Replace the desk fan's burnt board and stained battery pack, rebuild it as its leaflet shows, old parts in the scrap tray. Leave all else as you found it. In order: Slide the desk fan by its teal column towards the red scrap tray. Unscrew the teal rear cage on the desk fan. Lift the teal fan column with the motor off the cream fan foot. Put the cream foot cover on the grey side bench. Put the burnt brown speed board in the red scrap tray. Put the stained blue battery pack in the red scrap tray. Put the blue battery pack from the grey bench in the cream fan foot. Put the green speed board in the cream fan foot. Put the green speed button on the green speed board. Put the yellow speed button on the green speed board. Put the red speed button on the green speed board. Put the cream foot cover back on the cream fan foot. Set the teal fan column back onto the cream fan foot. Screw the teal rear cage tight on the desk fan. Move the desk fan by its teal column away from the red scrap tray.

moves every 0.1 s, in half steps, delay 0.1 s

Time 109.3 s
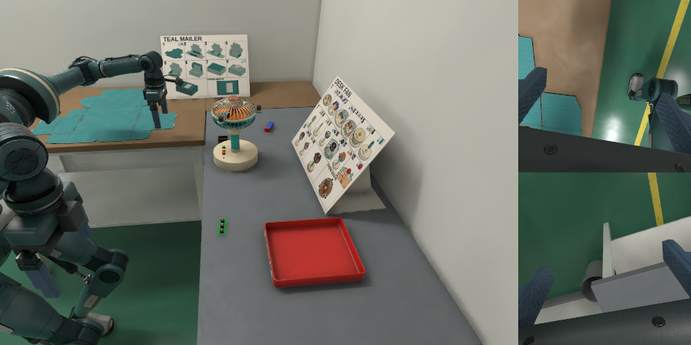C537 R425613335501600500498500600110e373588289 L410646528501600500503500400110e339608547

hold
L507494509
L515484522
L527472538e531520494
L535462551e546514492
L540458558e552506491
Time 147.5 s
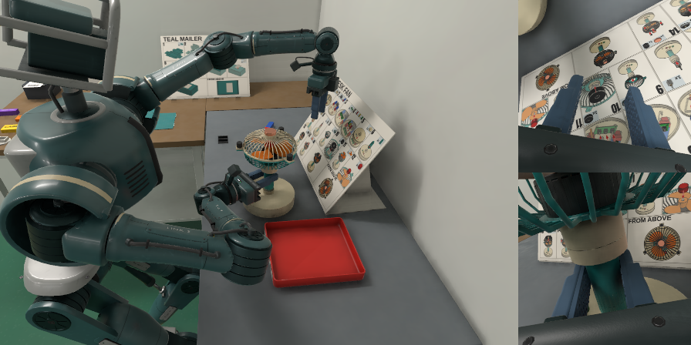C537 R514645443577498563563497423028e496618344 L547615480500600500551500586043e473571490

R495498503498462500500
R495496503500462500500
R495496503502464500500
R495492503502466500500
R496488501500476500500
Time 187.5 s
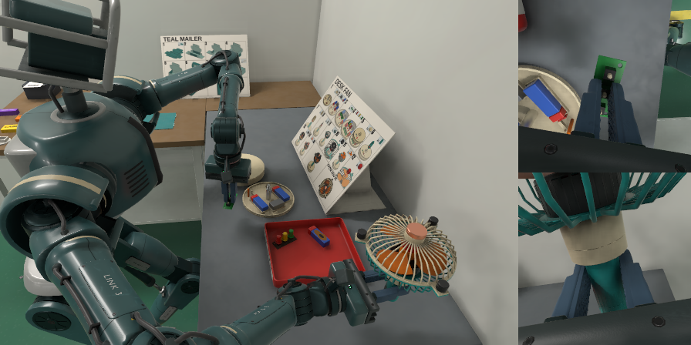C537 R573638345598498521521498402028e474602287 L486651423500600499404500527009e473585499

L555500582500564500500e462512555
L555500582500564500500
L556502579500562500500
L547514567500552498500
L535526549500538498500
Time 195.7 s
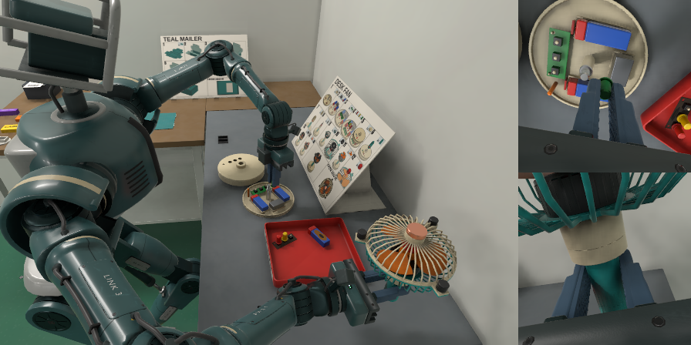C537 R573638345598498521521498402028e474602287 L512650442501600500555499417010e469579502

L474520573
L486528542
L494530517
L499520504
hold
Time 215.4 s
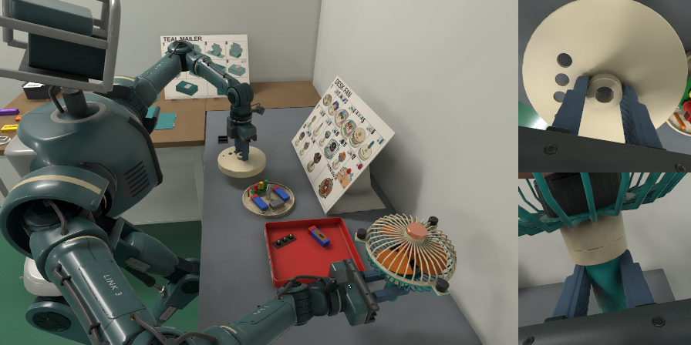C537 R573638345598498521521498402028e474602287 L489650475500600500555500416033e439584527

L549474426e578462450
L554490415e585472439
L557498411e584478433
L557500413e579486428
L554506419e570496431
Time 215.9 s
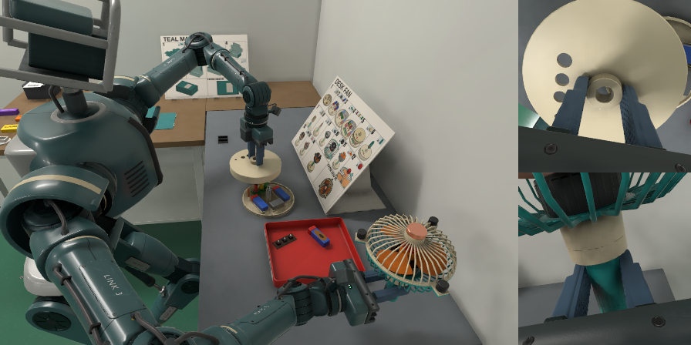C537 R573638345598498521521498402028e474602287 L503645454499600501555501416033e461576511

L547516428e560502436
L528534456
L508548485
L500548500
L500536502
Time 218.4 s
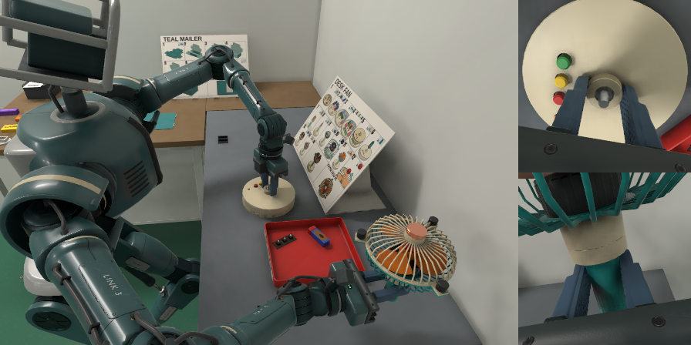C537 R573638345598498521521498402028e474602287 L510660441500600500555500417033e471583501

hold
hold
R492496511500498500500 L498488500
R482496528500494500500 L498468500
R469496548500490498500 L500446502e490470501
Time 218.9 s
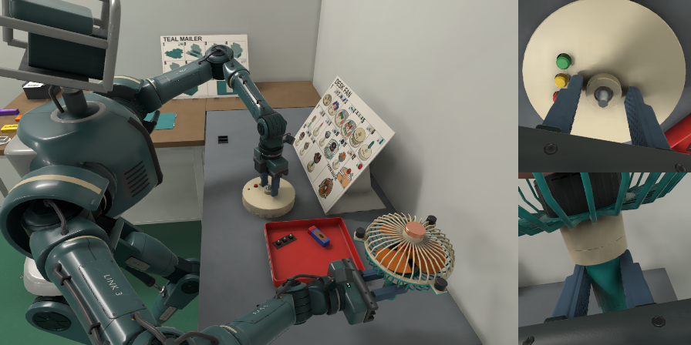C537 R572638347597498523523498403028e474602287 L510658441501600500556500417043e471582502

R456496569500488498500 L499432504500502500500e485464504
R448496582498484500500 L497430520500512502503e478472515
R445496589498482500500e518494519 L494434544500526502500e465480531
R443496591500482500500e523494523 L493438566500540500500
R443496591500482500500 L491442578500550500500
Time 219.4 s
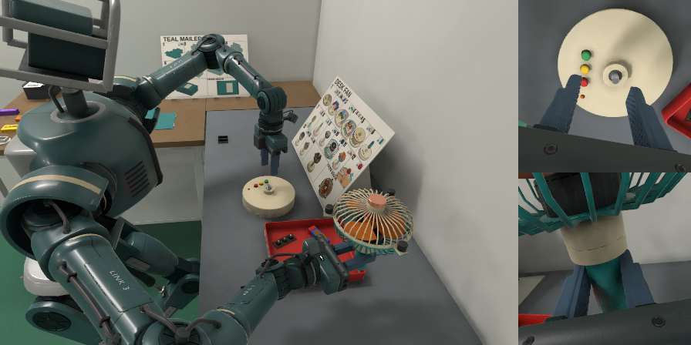C537 R559637369593497536536497407028e478601291 L510640450500600500540500408046e463575508

R443496591500482500500 L490442583500556500500
R443496591500482500500 L490444585500558502500
R443496591500482500500 L490442585500558502500
R443496589500482500500e530500543 L490444585500558500500e451498533
R441496591500482500500e532498547 L490442587500558500500
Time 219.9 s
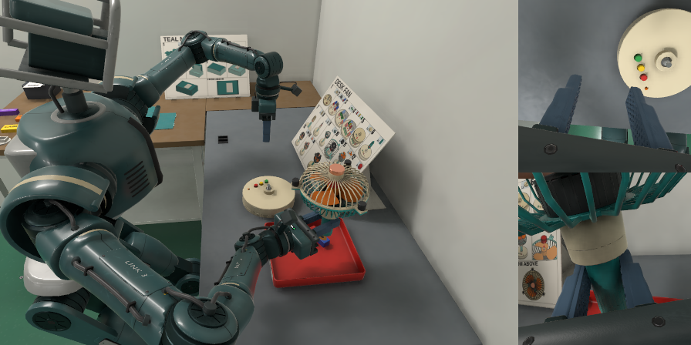C537 R544637393586498551551497414028e485602300 L507625472500600499489499401046e449576520

R441496589498482500500e530502549 L488444585502558500500
R443496589500482500500e529504553 L491448579502554500500
R443496589500482500500 L492452570502546500500
R441496589500482500500 L494464556500536500500
R441496589500480500500 L497474538500526500500
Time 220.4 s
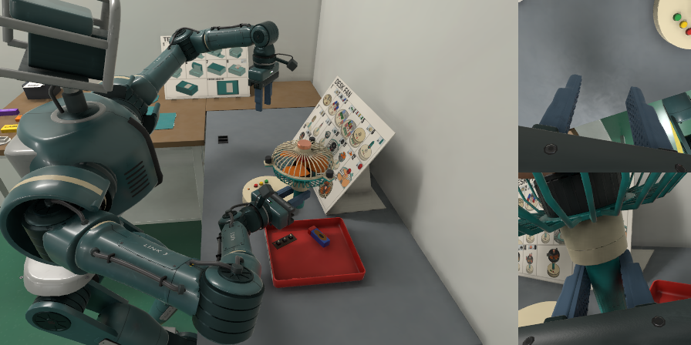C537 R529636418576499564564497424028e493604315 L505612492500600499447500415046e440577525

R443496589500482500500e521506566 L497484522502514500500
R441498589500482500500e520502575
R446498581500484500500 L500500502
R454500570500486500500
R467506550500490500500
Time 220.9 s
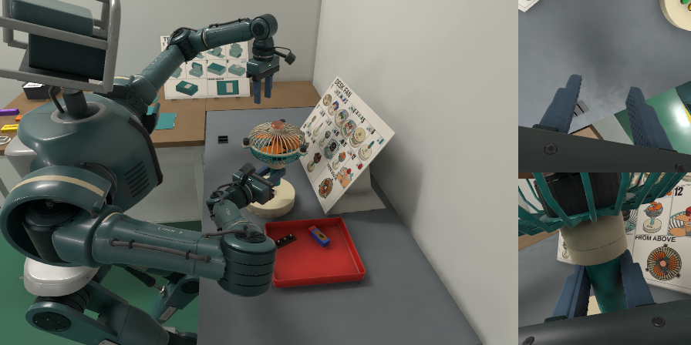C537 R516636440566499575575497434028e498606333 L505610495500600500442500419046e440577525

R480522525500494500500
R493528509
R498526502
R500516500 L498500500
hold
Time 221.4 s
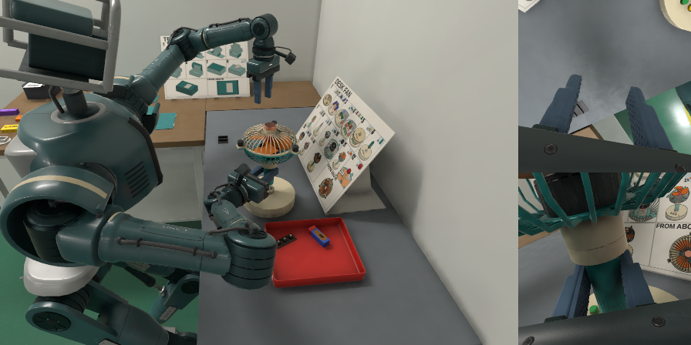C537 R513642444564499577577497436028e497611336 L505610495500600500442500419046e440577525

hold
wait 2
R502498500
R502500500
R500504500
R500508500
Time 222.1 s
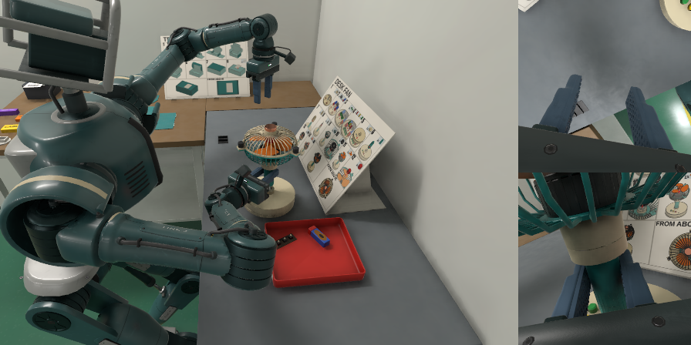C537 R513642444564499577577497436028e497611336 L504610495500600500442500419046e439577525

R500508500 L500500500
hold
hold
R500500500
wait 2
R498504500
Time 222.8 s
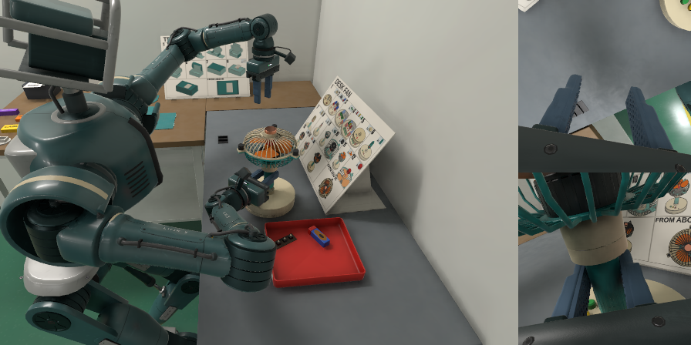C537 R513644444564499577577497436028e497612337 L504610495500600500442500419046e439577525

R498510500
R500508500500504498500
R500502500500508500500
R502502500500518500500
R502502498500528500500e496522540
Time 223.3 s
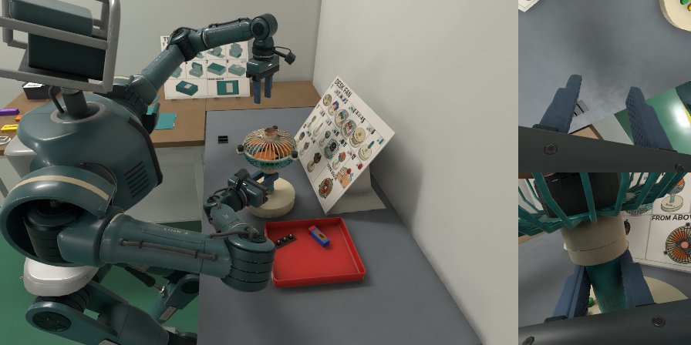C537 R513645443569499572572497431028e497615339 L504610495500600500442500419046e440577525

R502500498500530500500
R502500498500526500519 L500498500
R500500498500516500500 L500482498
R498502498 L501462492500496500500
R487502490 L502452474500484500500
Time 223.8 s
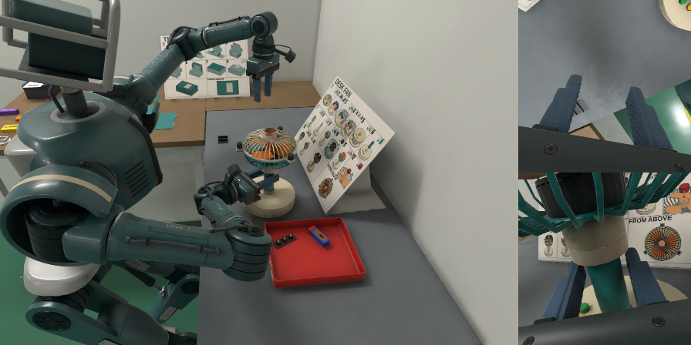C537 R514645443581499558558497419047e496619346 L505606494500600500443500418046e440575524

R475500478 L501454452500470500500
R464500467500492500500 L500468427500456500500e522464473
R461500460500484500500 L502486411500446500500e527462467
R473500460500472498500 L503494406500442500500
R485502464500462500500e502452417 L502496403500438500500
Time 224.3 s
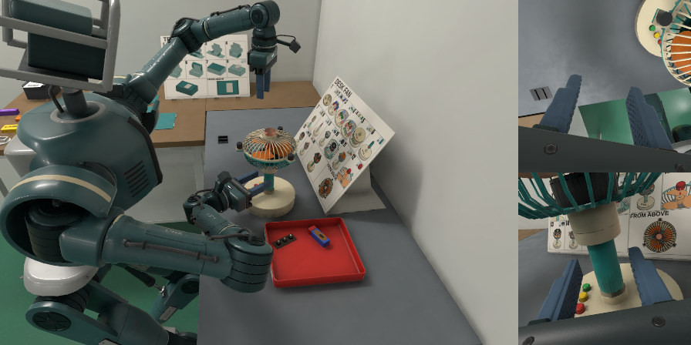C537 R505645435574498567567497426047e496617337 L505599475500600500479500402046e447567517

R493500465500458500500e496444413 L503496404500438500500
R491500466500460500500 L503496406500438500500
R492502473500468500500e484478427 L501496405500440500500
R495502479498476500500e480498439 L501494407500442498500
R497500490e487506464 L501494419500448498500
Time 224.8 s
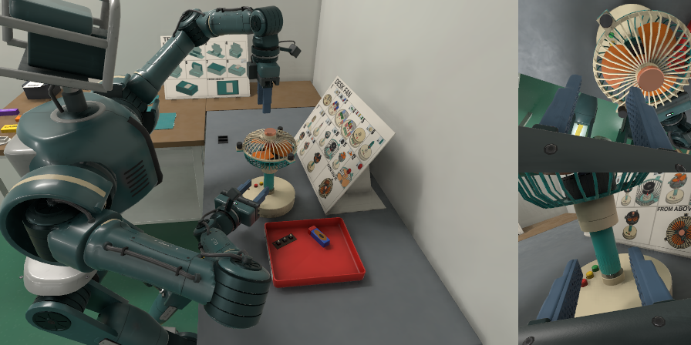C537 R503646427550500587587496450047e493609317 L505598450500600501534501406046e455558504

R499500496500496500500e495502489 L503496436498458500500
Re500498498 L502498454498470500500
L500500470500482500500
L500500484500490500500
hold
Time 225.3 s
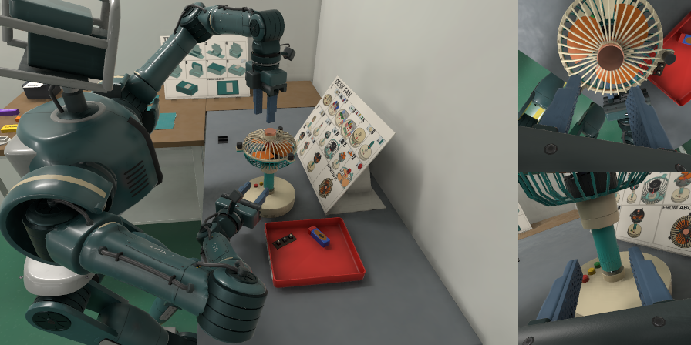C537 R503646426548500588588496452047e492609315 L505598438500600501556501417046e459554496

hold
hold
L491504493500502500460
L482510487500500500460
L475516480500500500460
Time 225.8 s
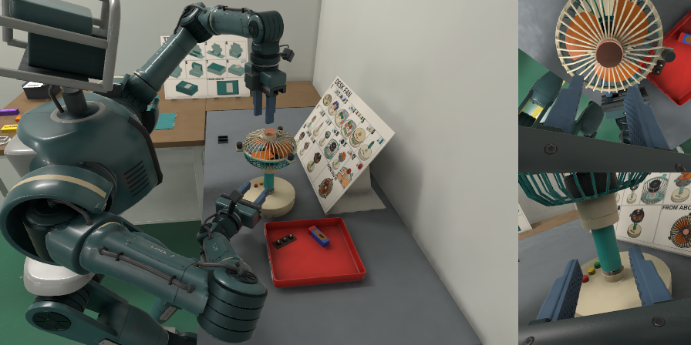C537 R503646426548500588588496452047e492609315 L503599437500600500556500417033e458554496

L471522476500500500467
L464528471e494494497
L460532468e497492495
L462540470e501498496
L469550475
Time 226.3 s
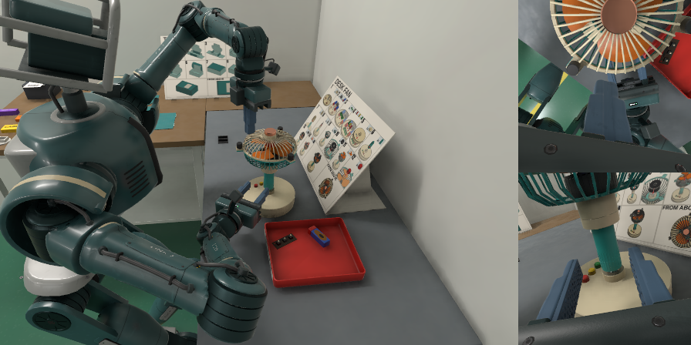C537 R503646426548500588588496452047e492609315 L494606430500600500556500417000e458553495

L480556485
L489558492
L496552497
L497544504498500500500
L484524526
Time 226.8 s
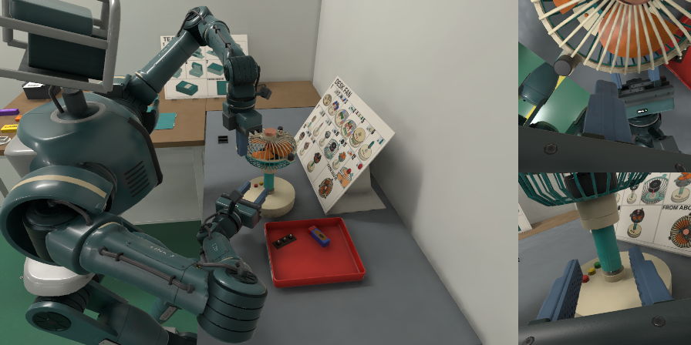C537 R503646426548500588588496452047e492609315 L491620428500600500556500417000e461557496

L470508554e462506551
L471500579
L483498595
L508500598
L533500594
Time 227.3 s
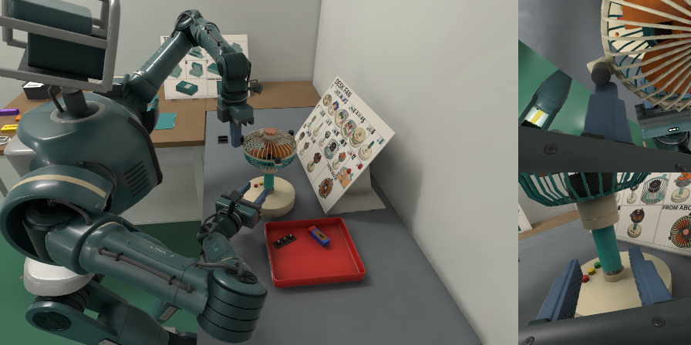C537 R503646426548500588588496452047e492609315 L487621448500600499556499417000e449562513

L559500583e482524526
L575500569e501514508
L588500551e523508491
L596500536e540504475
L600502510e555498457
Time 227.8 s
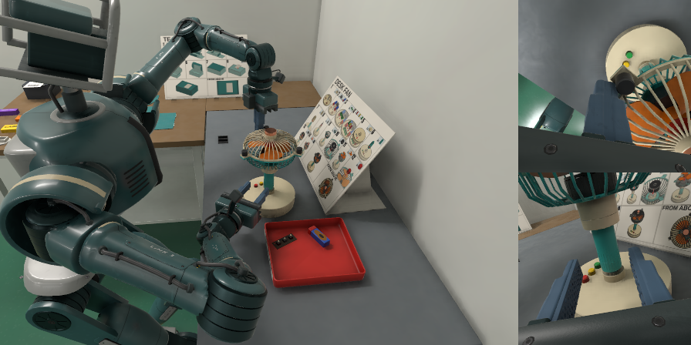C537 R503646426548500588588496452047e492609315 L507622465500600499556500417000e451567514

L601500484
L591500456
L578500436
L566500418
L553500409
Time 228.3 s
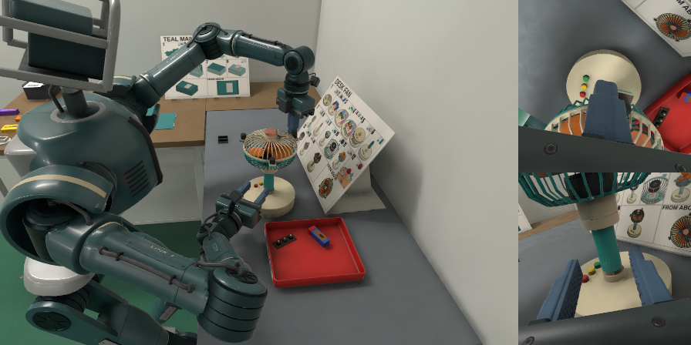C537 R503646426548500588588496452047e492609315 L529622453499600500556500417000e468567496

L530500399e541496421
L507500396e528490431
L477500402e513486451
L454500411e502484468
L434500426e494478485
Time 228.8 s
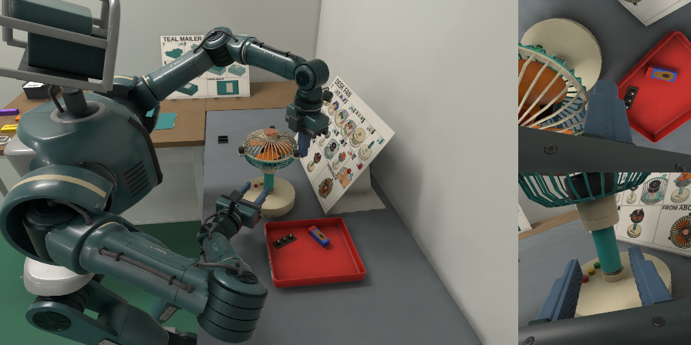C537 R503646426548500588588496452047e492609315 L528622427500600500556500417000e475565480

L420500438e486476498
L409500457e480474511
L402500476e474474525
L400498504e468476542
L403500529e460482555
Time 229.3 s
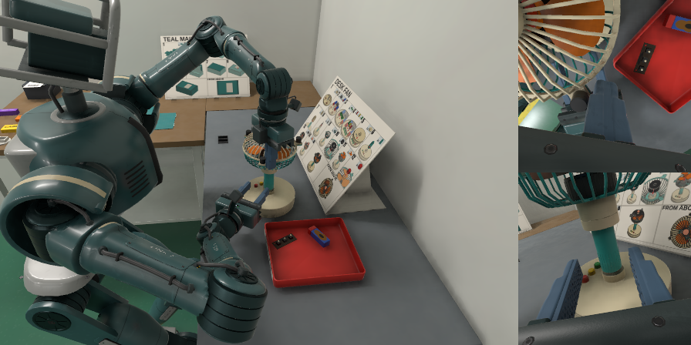C537 R503646426548500588588496452047e492609315 L502622419501600500556500417000e469558484

L414500554
L427500571
L444500585
L457500587
L476500557
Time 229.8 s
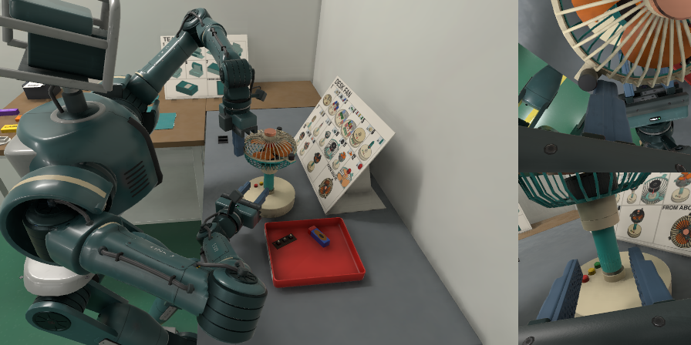C537 R503646426548500588588496452047e492609315 L487622437501600499556499417000e455559505

L493500521
hold
hold
L508500542e476508525
L517500583e457522550
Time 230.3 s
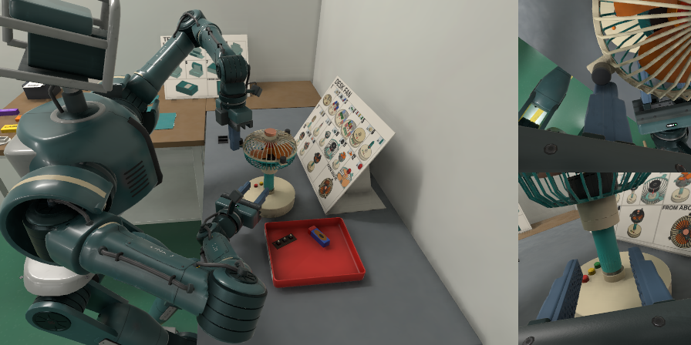C537 R503646426548499588588496452047e492609315 L486622442500600500556500417000e452561509

L539500596
L557500585
L573502569
L585500554
L596502534e538502473
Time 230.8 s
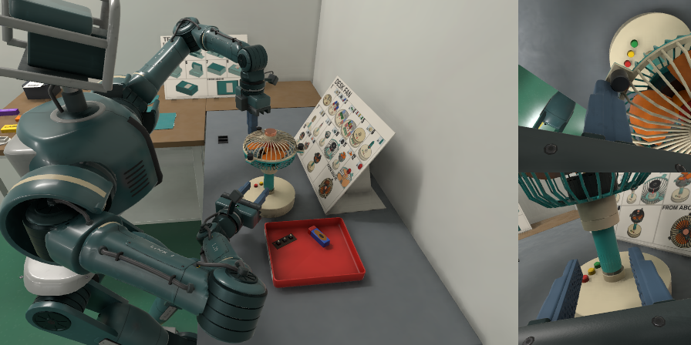C537 R503646426548500588588496452047e492609315 L505622464500600499556500417000e449568516

L601502512e553496457
L597500483e565496442
L593500459e570498431
L580500436e567500425
L565500422e562500420
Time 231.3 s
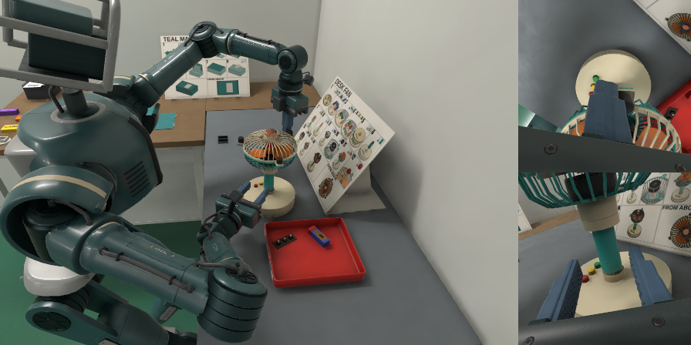C537 R503646426548500588588496452047e492609315 L526622457499600500556500417000e465567500

L549500408e554500419
L532500400e543500421
R500500500 L506500400e529496435
L479500402e515490450
L452500410e502482468
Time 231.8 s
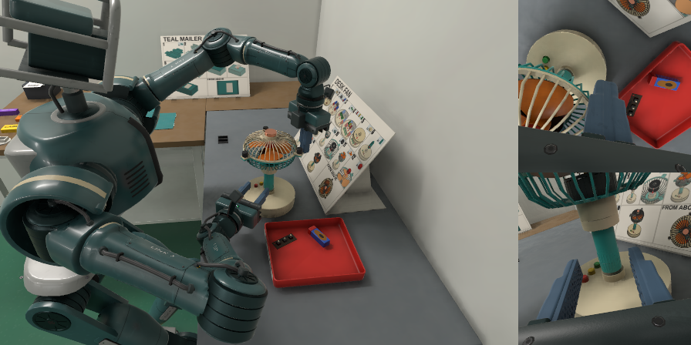C537 R503646426548500588588496452047e492609315 L531622432500600500556500417000e475566481

L434500422
L420500440
L409500455
L404498478e474472525
L399500502e466472538
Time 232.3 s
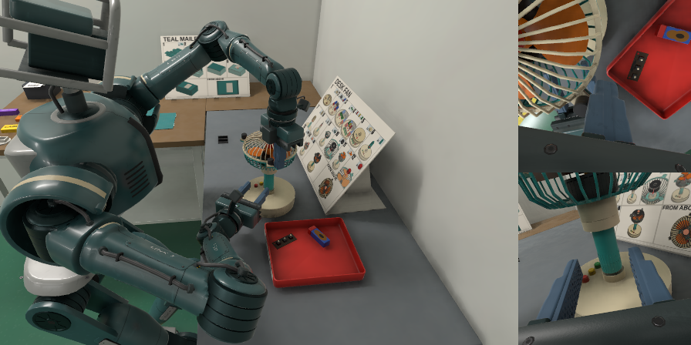C537 R503646426548500588588496452047e492609315 L510622418500600500556500417000e471560482

L403500531e458478555
L414500552
L429500571
L442500583
L461500593
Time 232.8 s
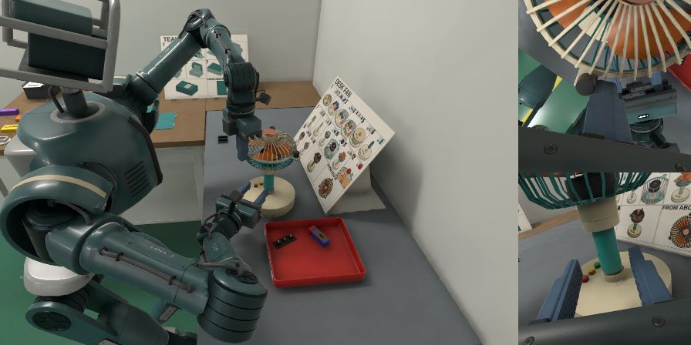C537 R503646426548500588588496452047e492609315 L489622432501600499556499417000e459558501

L482500600e438524578
L508500602
L533500594
L557502583
L573500569
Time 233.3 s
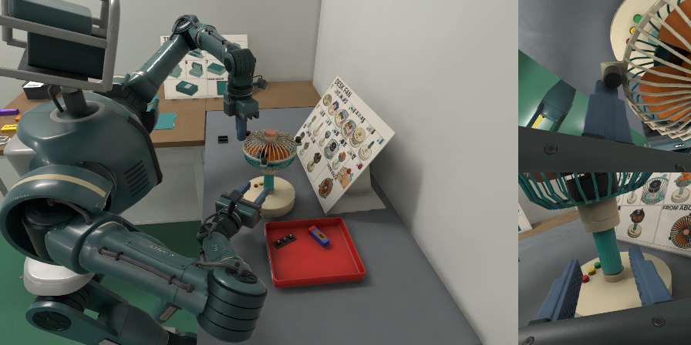C537 R503646427548500588588496452047e492609315 L493622457500600499556499417000e447566517

L588500553e522508489
L594500533e538500473
L600500510e554498459
L601500486e566498445
L591502458e568496431
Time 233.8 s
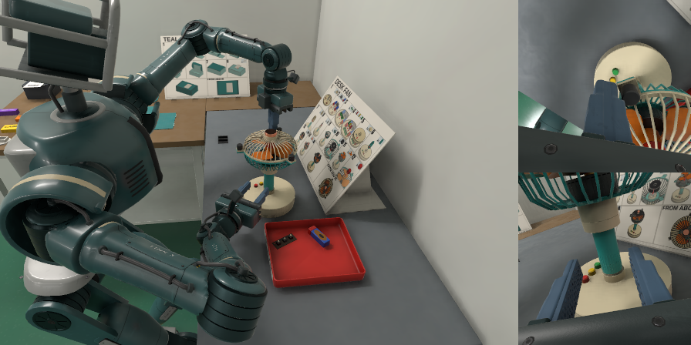C537 R503646427548500588588496452047e492609315 L518622464499600500556500417000e458568509

L580500436
L568500419
L553500409
L528500401
L510500402e530494433
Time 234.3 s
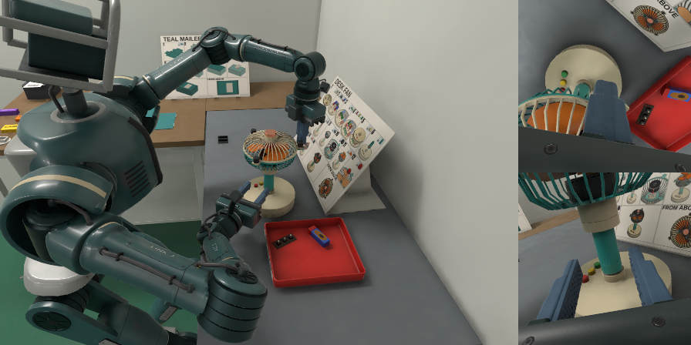C537 R503646427548500588588496452047e492609315 L533622443499600500556501417000e473568488

L501500437
L499500478
L500500498
hold
L497500494
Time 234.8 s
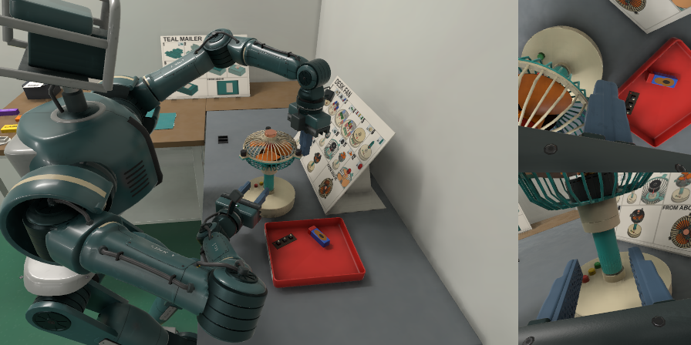C537 R503646427548500588588496452047e492609315 L533622435500600500556500417000e475567483

L479500465
L457500433
L434500424e494478483
L420500436e487472494
L409500457e481472509
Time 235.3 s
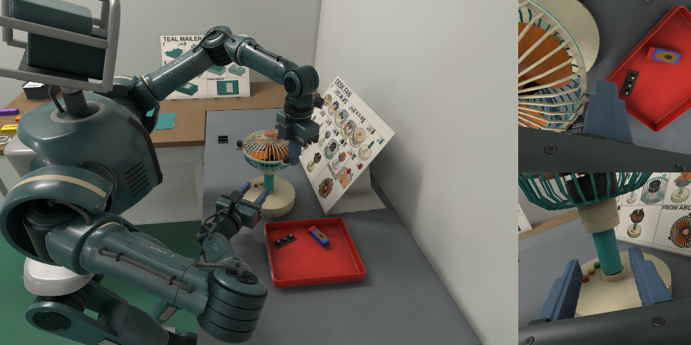C537 R503646426548500588588496452047e492609315 L520623421500600500556500417000e474563480

L402500476e475474523
L398500504
L403500529
L414498552
L427498571
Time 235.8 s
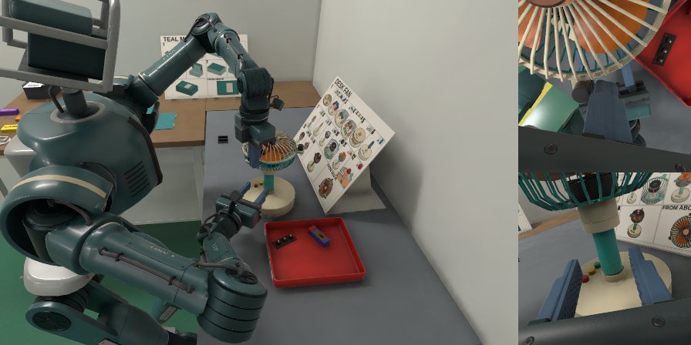C537 R503646426548500588588496452047e492609315 L495623423501600500556499417000e465558492

L444500585e442506581
L459500591e438512580
L482500598e439524576
L506500602
L535500596
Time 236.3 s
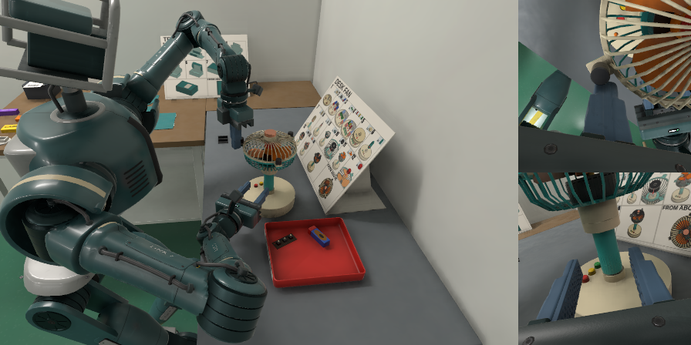C537 R503646426548500588588496452047e492609315 L487623448500600499556499417000e449563513

L557500583
L573502569
L585502554
L596500534e538500473
L599500512e553494457
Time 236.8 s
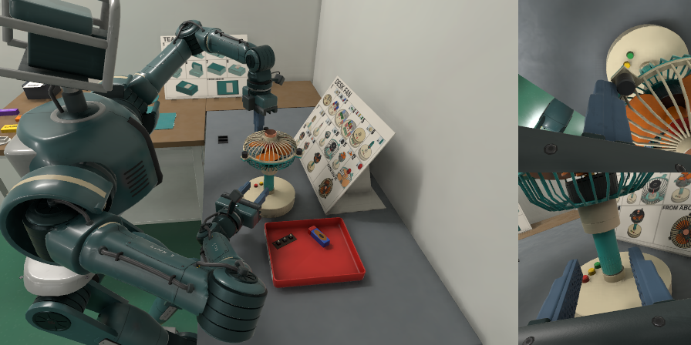C537 R503646427548500588588496452047e492609315 L507623464500600499556500417000e451569515

L599500484e565494442
L593500459e570498431
L582500437e569498423
L568500421e564500418
L549500408e554500419
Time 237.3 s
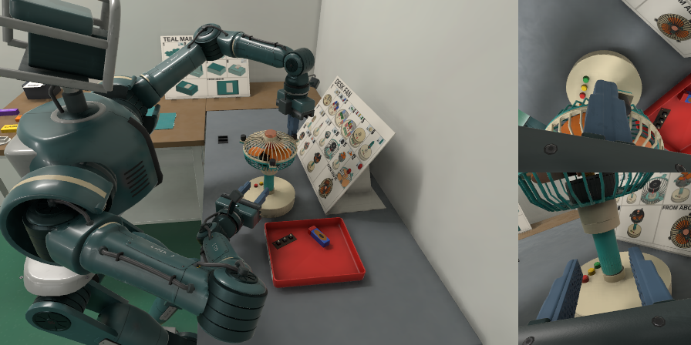C537 R503646427548500588588496452047e492609315 L529623453499600500556500417000e468568496

L532502402e543500421
L506500398e530494433
L482500400e517490448
L454500411
L434500424
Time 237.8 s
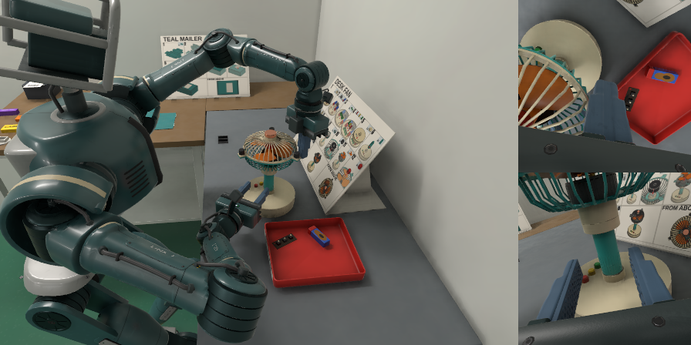C537 R503646426548500588588496452047e492609315 L528623428500600500556500417000e475566480

L420500440
L412500453e483474508
L402500476e475472523
L401498502e466474538
L405500529e460480555
